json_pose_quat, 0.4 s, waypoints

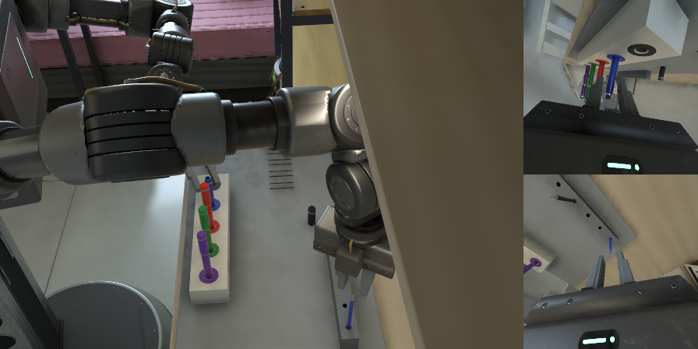R 593 -512 1066, 0 0 -100, 74 -67 0, 22. L 426 -183 1002, 20 -85 -49, 97 23 0, 26. Base. Camera 382 -942 1742, 14 70 -70, 97 -24 -4
{"right": {"position": [0.593, -0.512, 1.066], "rotation": [0.000, 0.913, 0.407, 0.001], "gripper": 0.022}, "left": {"position": [0.426, -0.183, 1.002], "rotation": [0.395, 0.536, 0.677, -0.313], "gripper": 0.026}, "base": [0.000, 0.000, 0.000]}

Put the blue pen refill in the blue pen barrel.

{"right": {"position": [0.593, -0.510, 1.035], "rotation": [0.000, 0.913, 0.408, 0.001]}}
